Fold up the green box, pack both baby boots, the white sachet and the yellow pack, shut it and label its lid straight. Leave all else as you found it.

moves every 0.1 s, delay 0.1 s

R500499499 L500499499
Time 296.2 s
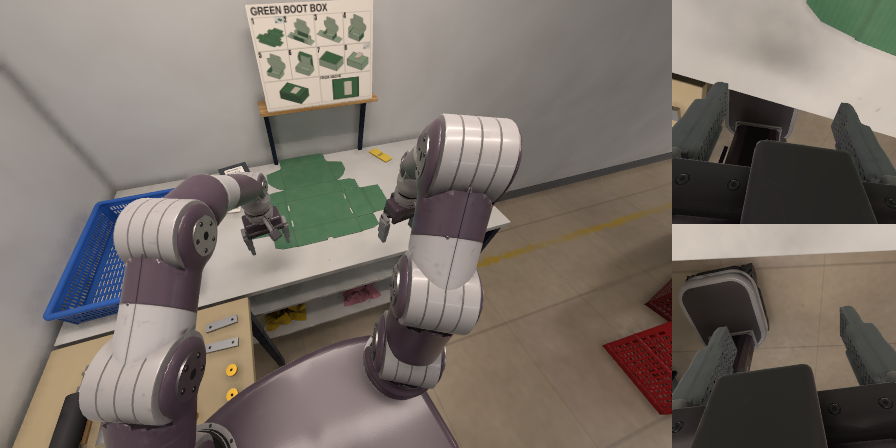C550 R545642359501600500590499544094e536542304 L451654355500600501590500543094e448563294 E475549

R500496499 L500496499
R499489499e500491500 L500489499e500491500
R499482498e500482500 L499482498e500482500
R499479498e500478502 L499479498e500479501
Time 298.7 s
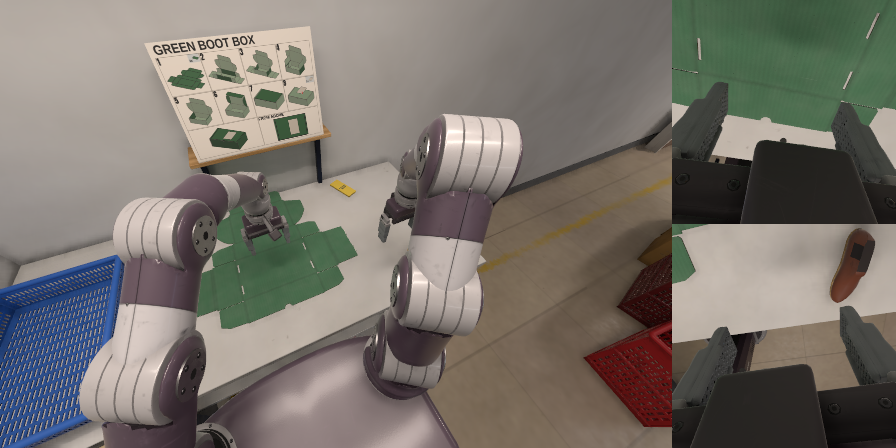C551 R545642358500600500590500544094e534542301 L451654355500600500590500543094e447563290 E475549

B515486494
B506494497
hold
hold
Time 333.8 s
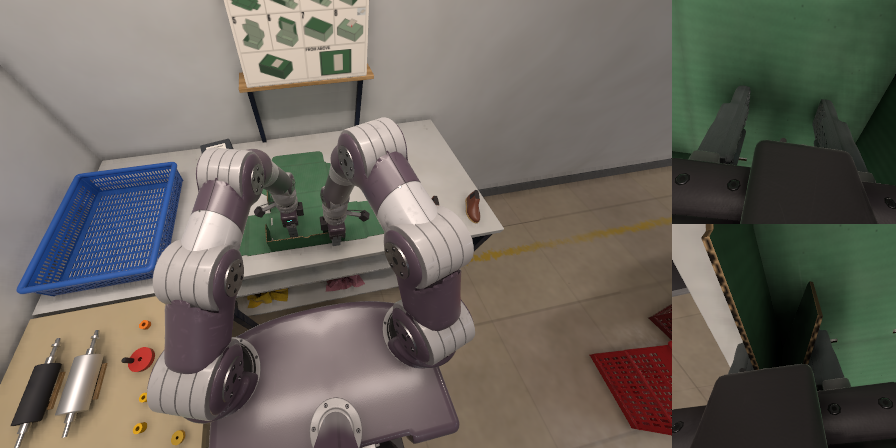C558 R500686351500600501482499598034e514567322 L463688363500600501518501402058e457577319 E489557

R502500500
R504500500499500500506
R510501505
R514501511
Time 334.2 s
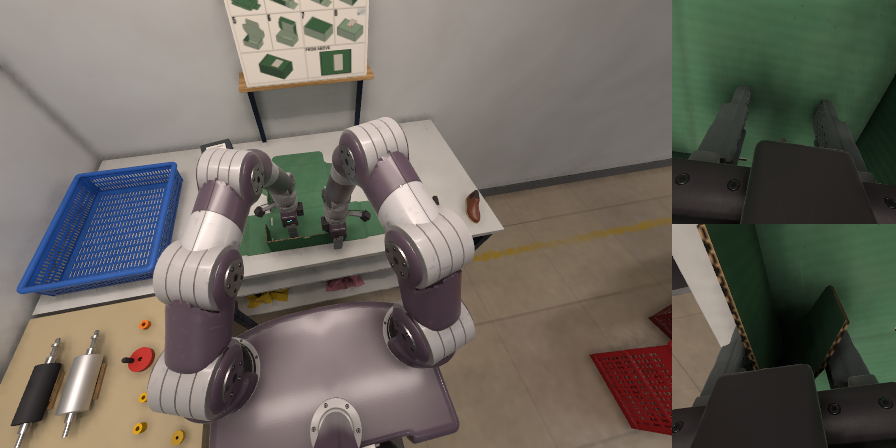C558 R501686351500600500482500598058e515566322 L463688363500600501518501402058e457577319 E489557

R516500516
R515500516
R513500509
R511500502
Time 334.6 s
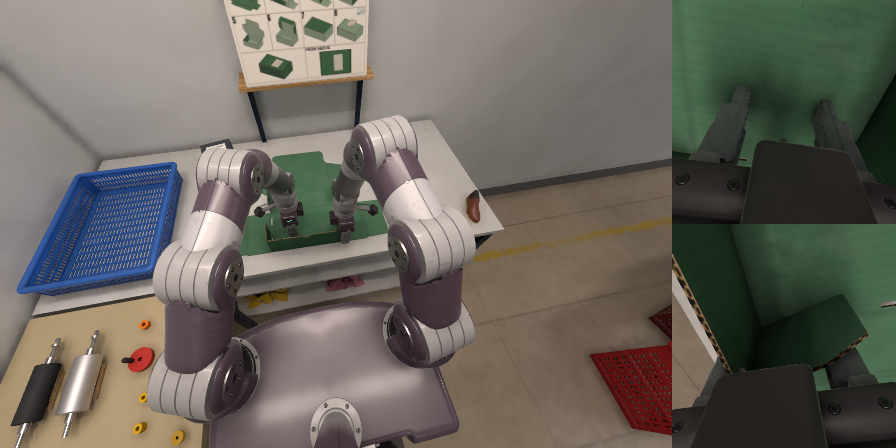C558 R508686356500600500482500598058e519567325 L463688363500600501518501402058e457577319 E489557

R514500499
R517500500
R513500501
hold
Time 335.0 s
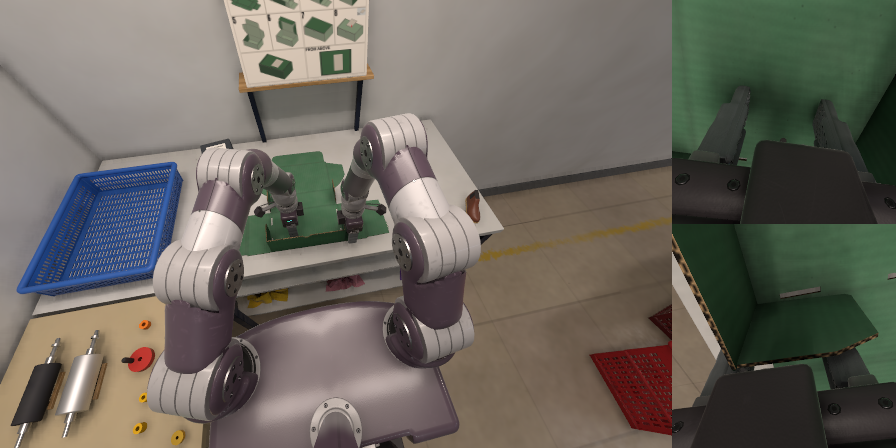C558 R514686356500600500482500598058e523567326 L463688363500600501518501402058e457577319 E489557

hold
hold
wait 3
R499501500
hold
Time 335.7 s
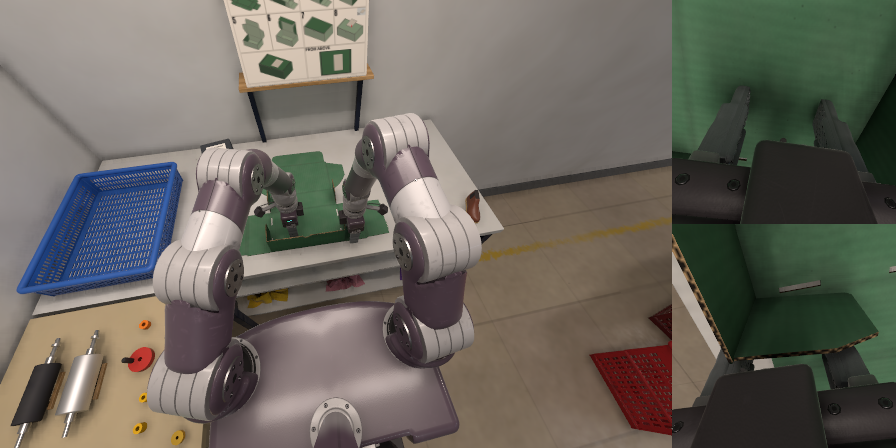C558 R514686356500600500482500598058e523567326 L463688363500600501518501402058e457577319 E489557

R500500500
hold
R500498501
R501487501
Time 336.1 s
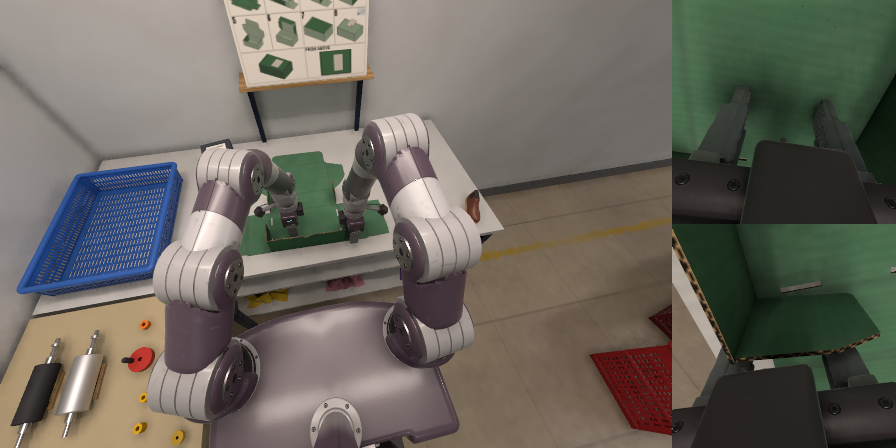C558 R514686356500600500482500598058e523567326 L463688363500600501518501402058e457577319 E489557

R502473501
R502458501
R502451503500501501476
R498461511500509501500
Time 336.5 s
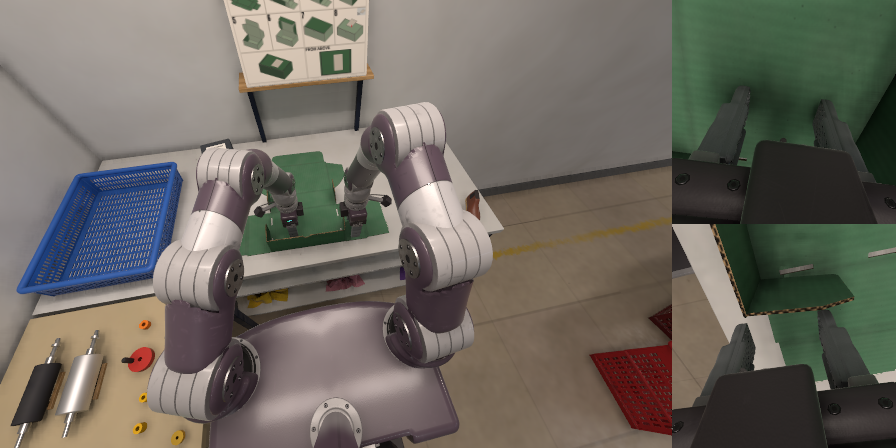C558 R515673357500600501482499598058e525559321 L463688363500600501518501402058e457577319 E489557

R494476522500519501500
R490490530500526501500
R489497534501530502500
R488500536501531502500
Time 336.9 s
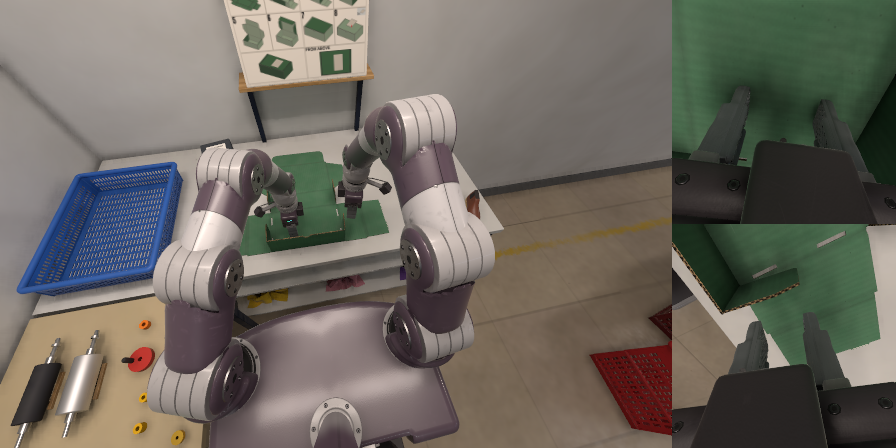C558 R512663366498600502511498599034e527555319 L463688363500600501518501402058e457577319 E489557

R488501536501531502500
R487501535502532502500
R488500535502531502500
R488500535502531502500
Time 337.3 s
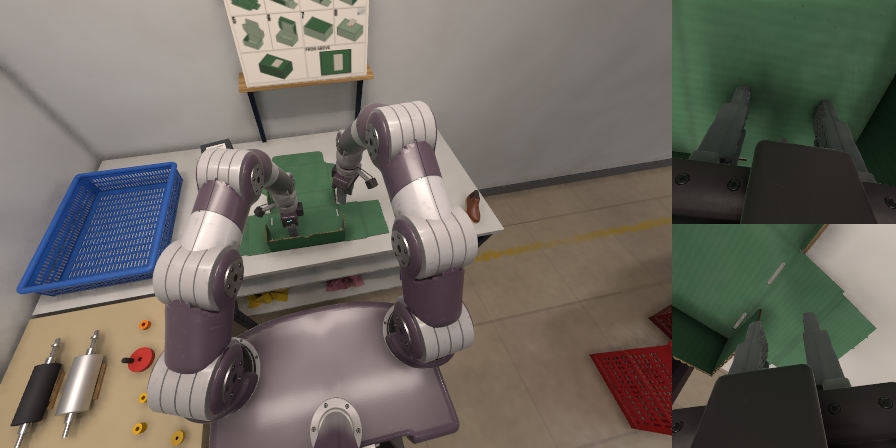C558 R507664380497600505554498584034e524562326 L463688363500600501518501402058e457577319 E489557

R488500535502531502500
R488500535502531502500
R488500534502530502500
R489501532502528502500
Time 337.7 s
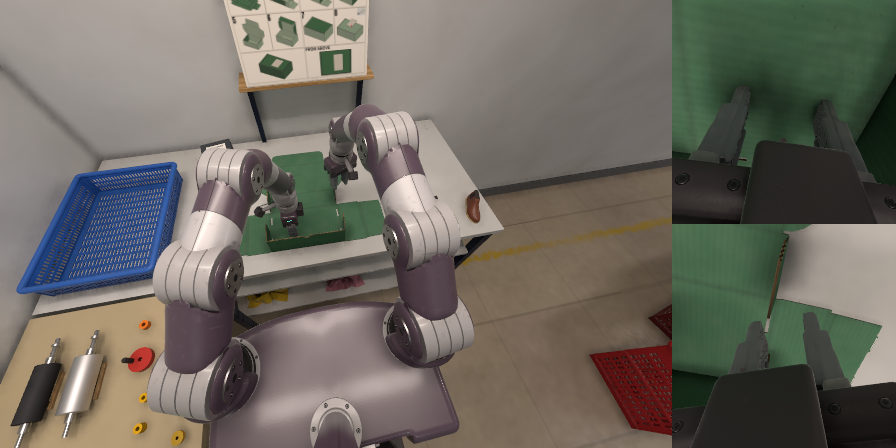C558 R503663395497600508586499551034e522570332 L463688363500600501518501402058e457577319 E489557

R491503527502524502500
R493511520501518501500
R495520513501511501486
R497525507501505501500
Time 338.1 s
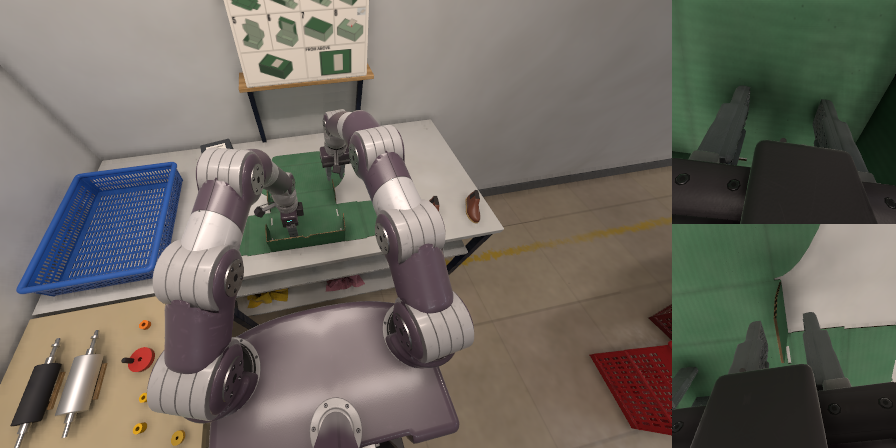C558 R499666405498600510598500522032e519581338 L463688363500600501518501402058e457577319 E489557

R499523503501502500480
R500515501
hold
hold
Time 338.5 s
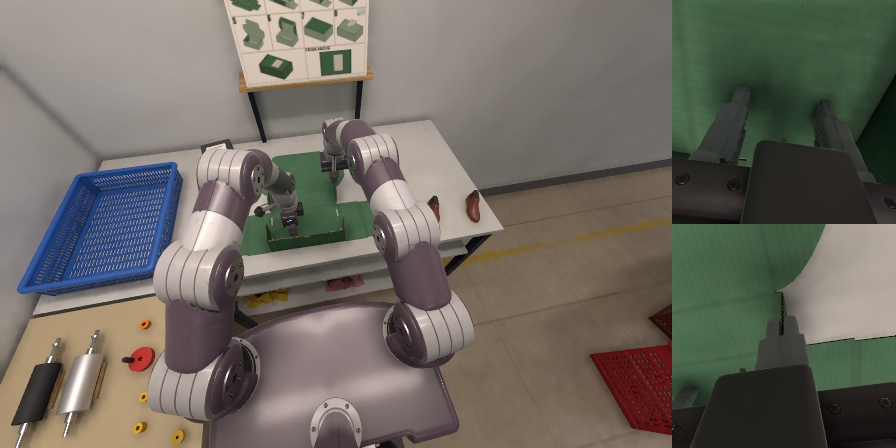C558 R499672406498599511598500518002e518586341 L463688363500600501518501402058e457577319 E489557

hold
hold
R500501502500500500500
hold
hold
hold
R500500501
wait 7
R500500500500500500515
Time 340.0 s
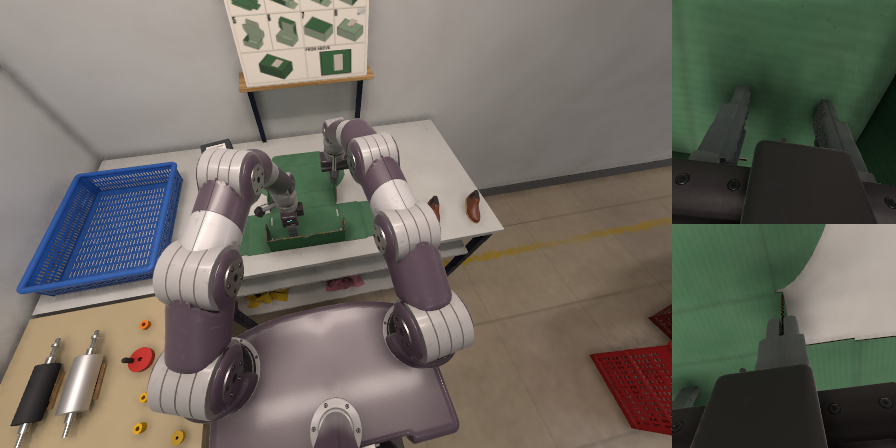C558 R499672406498599511598500518002e518586340 L463688363500600501518501402059e457577319 E489557

R500500500500500500508
hold
hold
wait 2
R500500501500500500497
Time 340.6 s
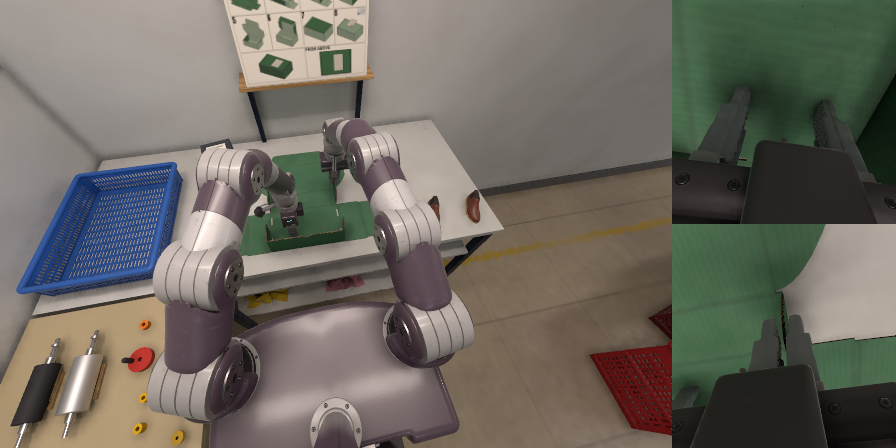C558 R499672406498599511598500518010e518586340 L463688363500600501518501402059e457577319 E489557

R500500501500500500497
R500501500500500500497
R500502498
R501503495500499500500
